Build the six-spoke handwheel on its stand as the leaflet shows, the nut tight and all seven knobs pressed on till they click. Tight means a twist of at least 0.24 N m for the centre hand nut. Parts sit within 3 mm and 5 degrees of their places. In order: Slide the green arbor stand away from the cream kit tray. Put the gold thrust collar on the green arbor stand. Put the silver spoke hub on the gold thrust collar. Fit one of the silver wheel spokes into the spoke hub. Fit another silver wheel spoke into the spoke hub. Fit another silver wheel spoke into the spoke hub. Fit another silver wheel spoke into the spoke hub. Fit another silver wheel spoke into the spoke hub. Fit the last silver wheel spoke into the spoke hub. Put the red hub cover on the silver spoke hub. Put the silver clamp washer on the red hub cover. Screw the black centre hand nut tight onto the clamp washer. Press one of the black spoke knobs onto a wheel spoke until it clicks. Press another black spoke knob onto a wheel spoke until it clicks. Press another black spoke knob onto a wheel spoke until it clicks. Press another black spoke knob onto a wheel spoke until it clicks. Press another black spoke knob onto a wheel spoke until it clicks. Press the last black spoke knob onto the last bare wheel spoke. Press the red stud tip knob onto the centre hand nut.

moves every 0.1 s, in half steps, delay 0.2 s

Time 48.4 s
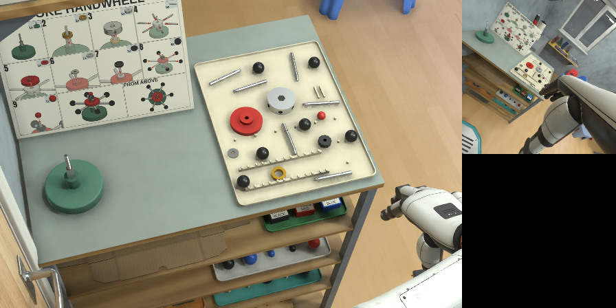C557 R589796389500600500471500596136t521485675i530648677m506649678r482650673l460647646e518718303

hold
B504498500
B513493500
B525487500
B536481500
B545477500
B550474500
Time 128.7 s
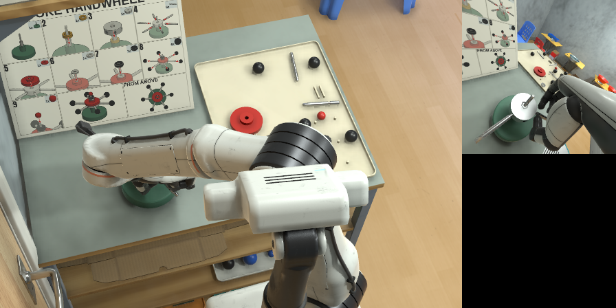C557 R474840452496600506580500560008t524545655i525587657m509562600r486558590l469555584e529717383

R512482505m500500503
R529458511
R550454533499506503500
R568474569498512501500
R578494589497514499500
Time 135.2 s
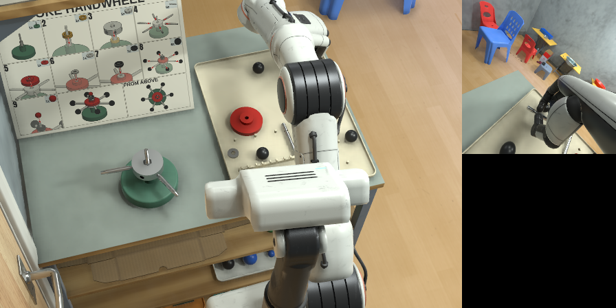C557 R552851547500600500586500550000t524553655i526578657m509563592r485560582l469558574e541740434

R458466441497492502500
R440460414498488504500
R430466400493486504500
R429474395491484505500
R431480399492482507500
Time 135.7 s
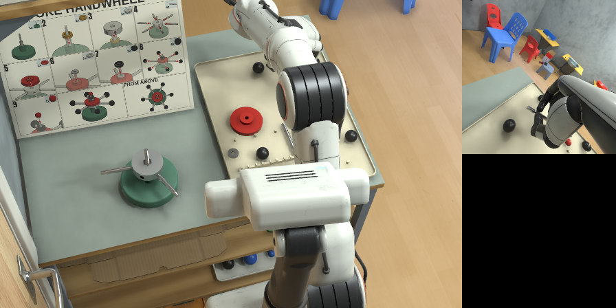C557 R544845535499600499583502555000t524553655i526578657m509563592r485560582l469558574e540731424

R429482395493480509500
R428482396493478509500
R428482396493478509500
R428484396495476508500
R430484397496476509500
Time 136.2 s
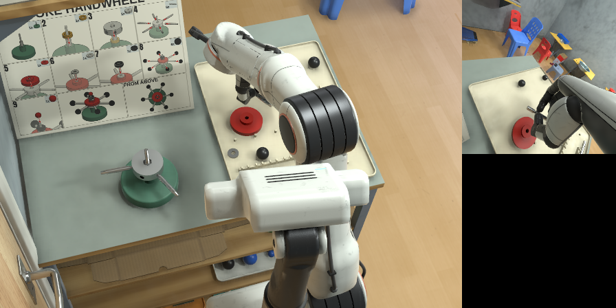C557 R524840506494600494572508569000t524553655i526578657m509563592r485560582l469558574e540719401

R429486395496474509500
R428490394496472509500
R428494396496472509500
R430500409493472509500
R439506424492476507500
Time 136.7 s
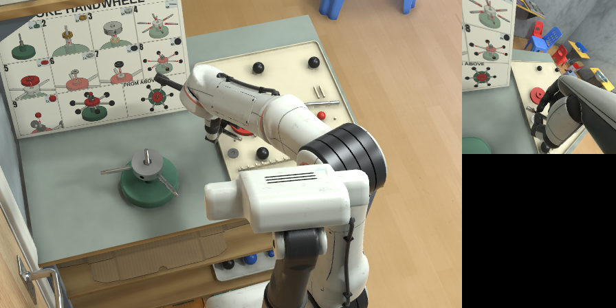C557 R504836478490599491553512584000t524553654i526578657m509563592r485560582l469558574e546714380

R451510448493482504500
R464514470495490503500
R473516490
R482516501
R493510504
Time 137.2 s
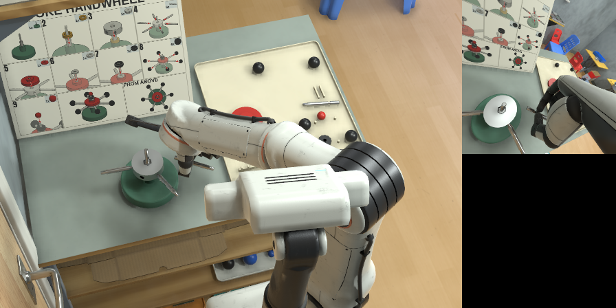C557 R489838460489599487536516592000t524553654i526578657m509563592r485560582l469558574e549713374

R498504501
hold
hold
hold
hold
R503498501
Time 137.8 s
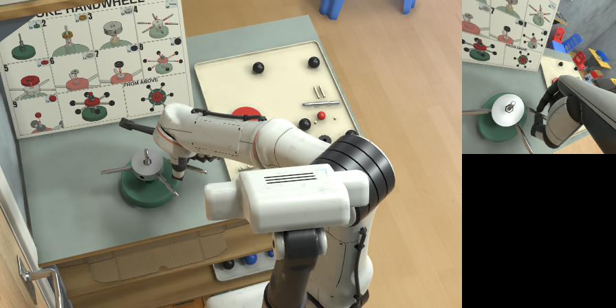C557 R486840460489598486536518592000t524553654i526578657m509563592r485560582l469558574e547713376

R505498501
hold
hold
hold
R490498499
R481496499501500502500
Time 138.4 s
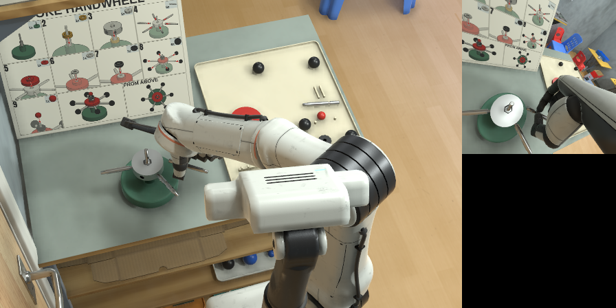C557 R487840460488598486536518592000t524553654i526578657m509563592r485560582l469558574e547713376

R486496499
R492496498
R497498495
R499498494501498502500
R500498493
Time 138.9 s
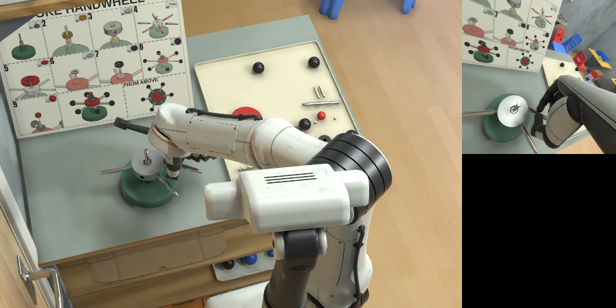C557 R483840460488598486536517592000t524553654i526578657m509563592r485560582l469558574e546714377

R501498495500498500500
R503500501502486499500
R501498506504470500500
R501498509506464499500
R499498510507464500500
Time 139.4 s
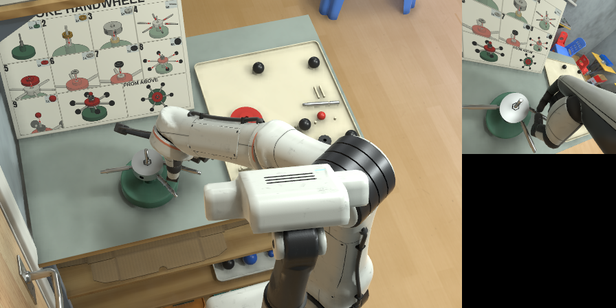C557 R483840459489598486528516595000t524553654i526578657m509563592r485560582l469558574e547713376

R498498513507464500500
R498496513508464502500
R497496511508466502500
R496498509507468500500
R494498506505480501500
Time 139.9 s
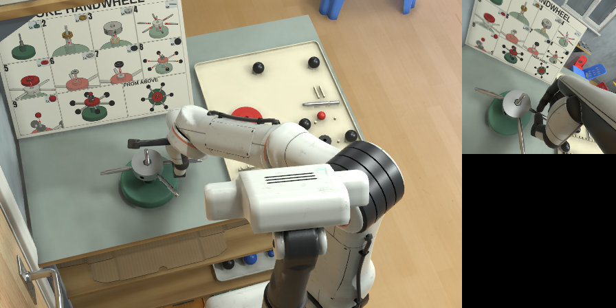C557 R482840462494599490493510599000t524553654i526578657m509563592r485560582l469558574e550713373

R491498501
R488498495
R486500496
R487500498
R490498499
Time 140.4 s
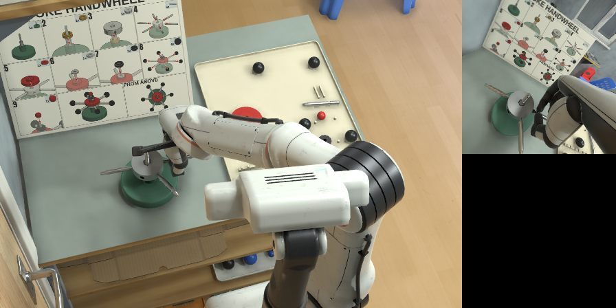C557 R480840463494600492481507598000t524553654i526578657m509563592r485560582l469558574e550713373

R496498498
R499498498
hold
hold
Rt500502499i500498499
Rt500499500i500500501
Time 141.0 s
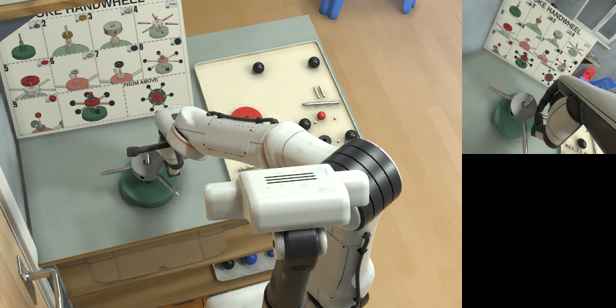C557 R478840463494600492481507598000t524553654i526578657m509563592r485560582l469558574e549713374

Ri500501500
Rt500498500i500502500
Rt500497500i500503499
Rt500495500i499507500m500500503r500499503l500499502
Rt500494500i499508500m500501505r500500505
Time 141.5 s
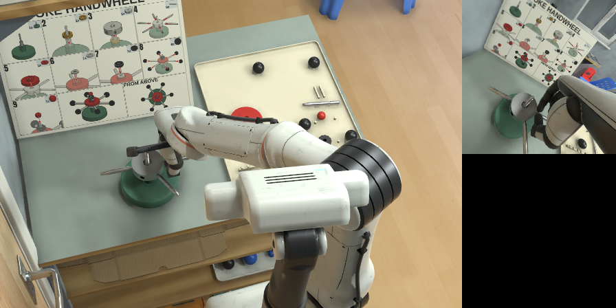C557 R478840463494600492481507598000t524551654i526579657m509563592r485560582l469558574e549713374

Rt500497500m500500508r500499506l501498508
Rm500499505r500500505
Rm499500503l501499506
Rm499500503r500500503
Rr500500503l501500502
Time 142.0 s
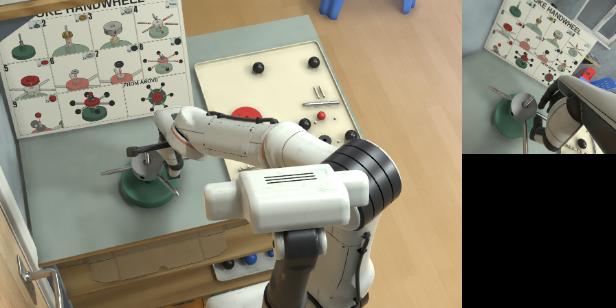C557 R478840463494600492481507598008t524546654i525588657m509563600r486559589l470556582e549713374

Rm500500503r500499502
R503498501m500500503r500499502l500500501
R515484505498504501500
R538458513498510501500m500499502r500499501
R565454524497526502500
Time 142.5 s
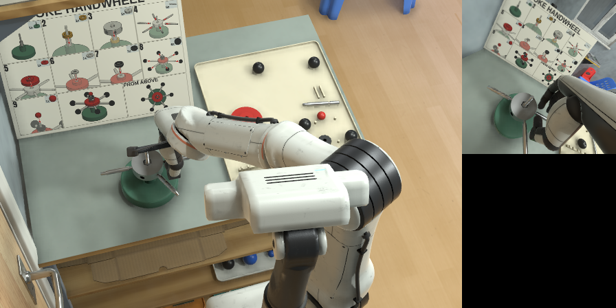C557 R478840463494600492481507598008t524546654i525588657m509563604r486558593l470556585e549713374

R585476534490548503500
R591498540486562504500
R585506538486566504500
R580510534488568500500
R577512532489570497500
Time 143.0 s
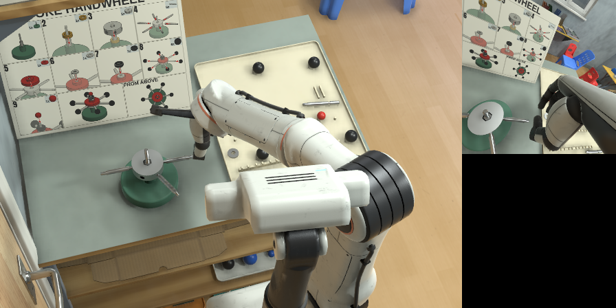C557 R497833471486598487520515597007t524546654i525588657m509562605r486557594l469556585e552713370

R573516529489570497500
R575516528491570496500
R574516526493568492500
R573516529494568490500
R574518531496570489500
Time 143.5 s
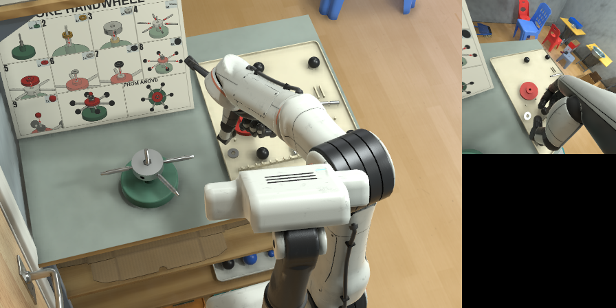C557 R516836480477597490574524563007t524546654i525588657m509562605r486557594l469556585e548714379

R577520532496570489500
R577524529497568488500
R577530529499562487500
R565536524498546489500
R547536517498524492500
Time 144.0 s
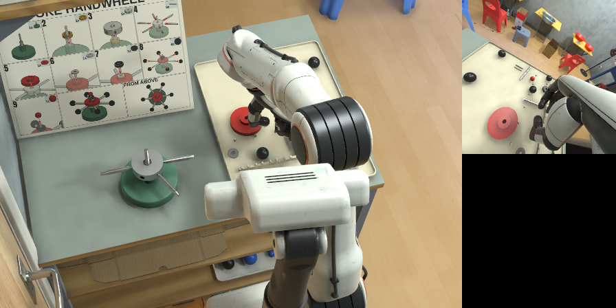C557 R537842489481598500598519504007t524546654i525588657m509562605r486557594l469556585e543717396

R525532506500508496500
R509530499
R503522498
hold
hold
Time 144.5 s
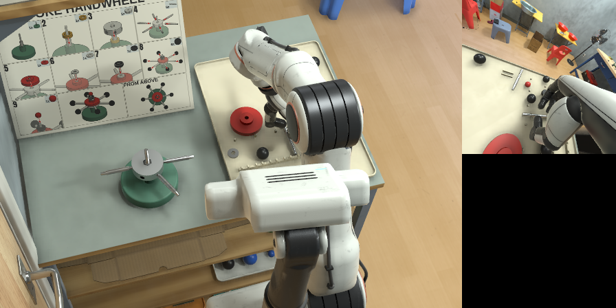C557 R546851492486599501598515487007t524546654i525588657m509562605r486557594l469556585e542722408

hold
hold
R500516500
R500532500
R499532498
R501518497
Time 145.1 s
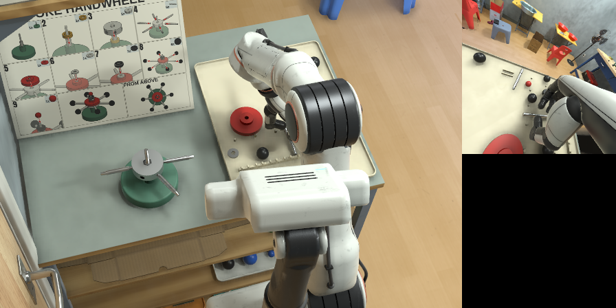C557 R546853492486599502598514487007t524546654i525588657m509562605r486557594l469556585e542723410

R501506497
hold
hold
Rt500505500i500496500
hold
Ri500495500
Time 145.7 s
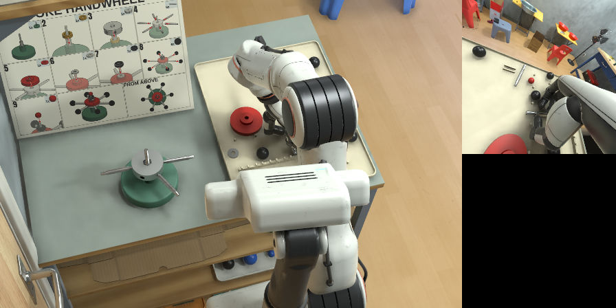C557 R546858492486599502598514487007t524546654i525587656m509562605r486557594l469556585e541724412

Rt500503500i500495500
hold
Rt500503500i500495500
Rt501503500i501495500
Rt500499500i500499500
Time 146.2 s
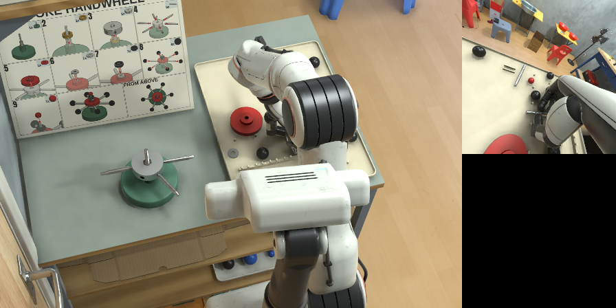C557 R546858492486599502598514487000t524552655i526582657m509561605r486557594l469556585e541724412

Rt500501498i500498498m500500499r500500499l501500498
Rt500502498i500498498m500500495r500500496l501501496
Rt501504499i501496499r500500496
Rm500500495r500500496l501501496
Rm500500496r500500496l501501497
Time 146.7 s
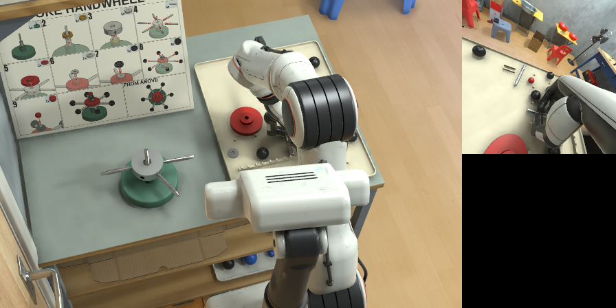C557 R545858492486599502598514487000t524553654i526580656m509562603r486557592l470556583e541724412

Rm500500496r500501496l500501497
R502500499m500500496r500501496l500501497
Rm500500496r500501496l500501497
hold
Rm500501497r500502498l500500498
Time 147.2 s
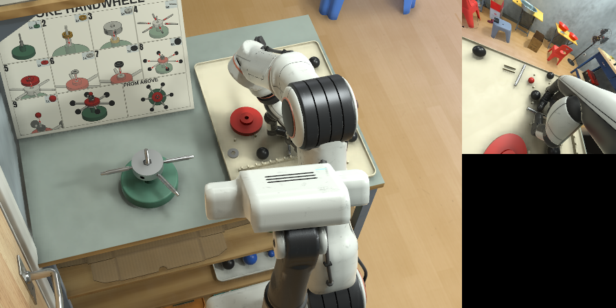C557 R545858492486599502598514487000t524554654i526579657m509562596r486558585l470558577e541724412

hold
hold
R502490499
R502480499
R502462499
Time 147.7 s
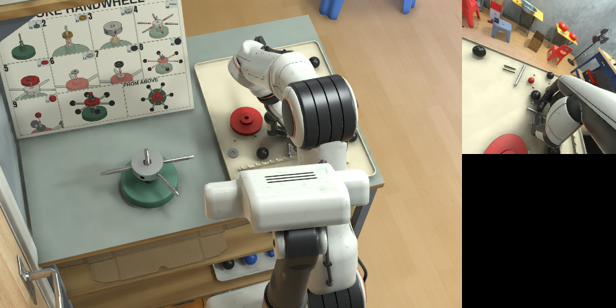C557 R545858492486599502598514487000t524554654i526579657m509563591r486560582l469558574e541724412

R501454497
R501468497
hold
hold
hold
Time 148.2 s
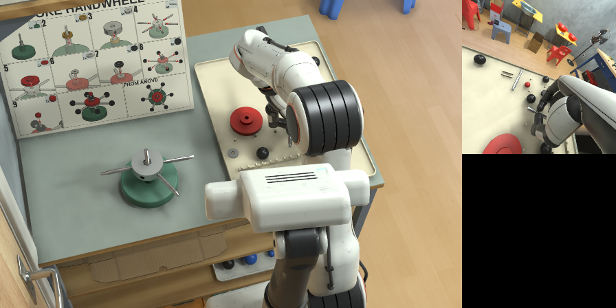C557 R546850492486599502598514487000t525554655i526579657m509563591r486560582l469558574e542721408

hold
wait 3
R469476479503504501500
R435454457506510503500
R412446445509516504500i500496498r499501499
R402452439509522507500
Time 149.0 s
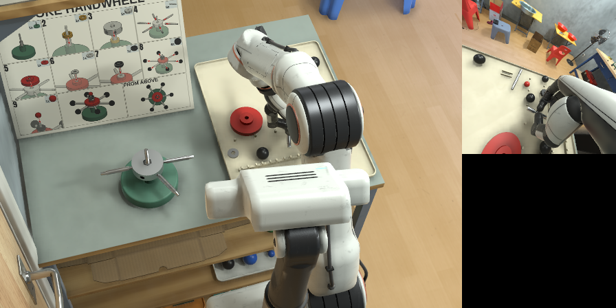C557 R543848490486599502598515486000t525554655i526579657m509563591r486560582l469558574e542721406

R395452439508526509500
R392452438506530510500
R392454438503534510500
R389456438501536509500
R385458438496538509500
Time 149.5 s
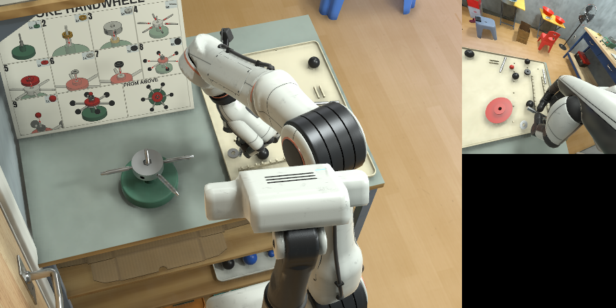C557 R516834475483597516592521467000t525554655i526579657m509563591r485560581l469558574e540716392

R383466439493538509500
R385476438492536507500
R384486436490534503500
R382498437488532500500
R385512442486528496500
